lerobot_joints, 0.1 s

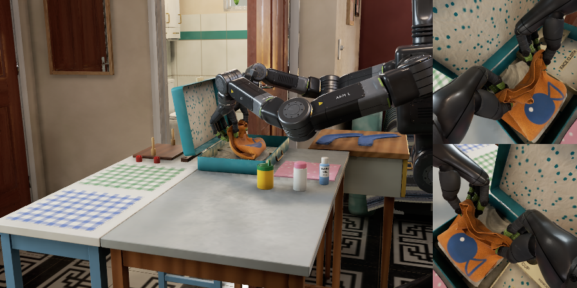R joints 74 21 -53 64 72 -77 18, 619 -84 128, -32 26 -91, 90 38 -20, 4, tips 15 32 126, 21 52 126, 4 50 127, -12 48 122, -28 49 110. L joints 72 11 -46 61 62 -80 19, 613 18 124, -33 -25 -91, -89 41 21, 5, tips 16 -37 124, 21 -57 125, 4 -57 125, -13 -52 122, -28 -54 109. Torso joints 248. Base. Camera 92 1587 460, 34 -91 -22, -94 -35 -2
{"right_j1.pos": 74.2, "right_j2.pos": 21.5, "right_j3.pos": -52.6, "right_j4.pos": 64.2, "right_j5.pos": 71.8, "right_j6.pos": -77.0, "right_j7.pos": 18.5, "right_grip.pos": 4, "right_thumb_x.pos": 15.4, "right_thumb_y.pos": 31.6, "right_thumb_z.pos": 125.9, "right_index_x.pos": 21.4, "right_index_y.pos": 51.7, "right_index_z.pos": 126.1, "right_middle_x.pos": 4.2, "right_middle_y.pos": 49.9, "right_middle_z.pos": 126.8, "right_ring_x.pos": -12.1, "right_ring_y.pos": 47.5, "right_ring_z.pos": 122.1, "right_little_x.pos": -27.9, "right_little_y.pos": 49.2, "right_little_z.pos": 109.6, "left_j1.pos": 71.6, "left_j2.pos": 11.0, "left_j3.pos": -45.7, "left_j4.pos": 61.3, "left_j5.pos": 61.8, "left_j6.pos": -80.4, "left_j7.pos": 19.1, "left_grip.pos": 5, "left_thumb_x.pos": 15.6, "left_thumb_y.pos": -37.1, "left_thumb_z.pos": 123.5, "left_index_x.pos": 21.5, "left_index_y.pos": -57.4, "left_index_z.pos": 125.1, "left_middle_x.pos": 4.0, "left_middle_y.pos": -56.6, "left_middle_z.pos": 125.0, "left_ring_x.pos": -12.9, "left_ring_y.pos": -52.4, "left_ring_z.pos": 122.1, "left_little_x.pos": -27.6, "left_little_y.pos": -54.1, "left_little_z.pos": 109.1, "t1.pos": 248.3, "forward.pos": 0.0, "left.pos": 0.0, "turn_left.pos": 0.0}

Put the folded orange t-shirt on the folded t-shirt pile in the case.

{"right_j1.pos": 74.6, "right_j2.pos": 18.9, "right_j3.pos": -52.8, "right_j4.pos": 57.8, "right_j5.pos": 71.8, "right_j6.pos": -75.6, "right_j7.pos": 15.0, "right_grip.pos": 0, "right_thumb_x.pos": 16.3, "right_thumb_y.pos": 49.0, "right_thumb_z.pos": 120.7, "right_index_x.pos": 19.9, "right_index_y.pos": 43.2, "right_index_z.pos": 122.8, "right_middle_x.pos": 4.4, "right_middle_y.pos": 43.2, "right_middle_z.pos": 124.0, "right_ring_x.pos": -12.1, "right_ring_y.pos": 47.3, "right_ring_z.pos": 122.0, "right_little_x.pos": -27.9, "right_little_y.pos": 49.1, "right_little_z.pos": 109.6, "left_j1.pos": 72.2, "left_j2.pos": 9.2, "left_j3.pos": -45.7, "left_j4.pos": 55.5, "left_j5.pos": 62.0, "left_j6.pos": -78.5, "left_j7.pos": 15.8, "left_grip.pos": 0, "left_thumb_x.pos": 15.6, "left_thumb_y.pos": -46.1, "left_thumb_z.pos": 120.5, "left_index_x.pos": 20.8, "left_index_y.pos": -51.6, "left_index_z.pos": 123.1, "left_middle_x.pos": 4.1, "left_middle_y.pos": -54.1, "left_middle_z.pos": 123.9, "left_ring_x.pos": -12.8, "left_ring_y.pos": -52.9, "left_ring_z.pos": 122.0, "left_little_x.pos": -27.5, "left_little_y.pos": -54.6, "left_little_z.pos": 109.2, "t1.pos": 248.3, "forward.pos": 0.0, "left.pos": 0.0, "turn_left.pos": 0.0}
